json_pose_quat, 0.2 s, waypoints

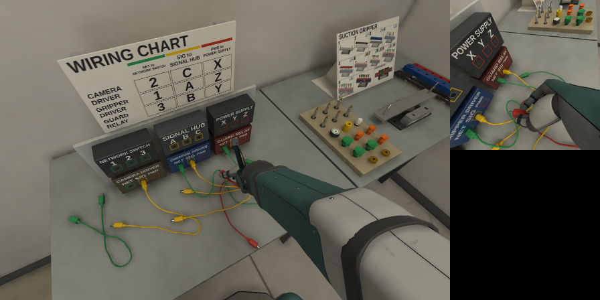R 128 535 126, -50 58 -65, 82 7 -57, 2, tips 15 36 124, 16 61 125, 7 45 63. Base. Head 63 53. Camera -26 239 692, 28 54 -80, 89 -45 0
{"arm": {"position": [0.128, 0.535, 0.126], "rotation": [0.420, -0.682, -0.599, -0.003], "gripper": 0.002, "thumb": [0.015, 0.036, 0.124], "index": [0.016, 0.061, 0.125], "middle": [0.007, 0.045, 0.063]}, "base": [0.000, 0.000, 0.000], "head": [1.099, 0.921]}

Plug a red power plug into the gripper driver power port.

{"arm": {"position": [0.121, 0.562, 0.101], "rotation": [0.462, -0.702, -0.542, -0.018], "gripper": 0.000, "thumb": [0.018, 0.062, 0.112], "index": [0.020, 0.034, 0.113], "middle": [0.006, 0.045, 0.063]}, "base": [0.000, 0.000, 0.001], "head": [1.106, 0.921]}
